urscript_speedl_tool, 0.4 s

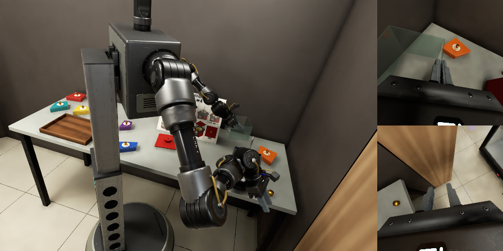R 384 649 542, 53 78 -33, -53 0 -85, 32. L 425 689 1164, 82 58 3, 3 0 -100, 3. Base. Camera 841, 7 52 85, 99 -13 0

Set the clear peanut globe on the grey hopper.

speedl(in_tool([0.000, 0.000, 0.000, 0.00, 0.00, 0.00]), a=5) # right
rq_move(182) # right
speedl(in_tool([0.003, 0.000, -0.001, 0.00, 0.01, 0.00]), a=5) # left
rq_move(255) # left
set_base([0.000, 0.000, 0.000])
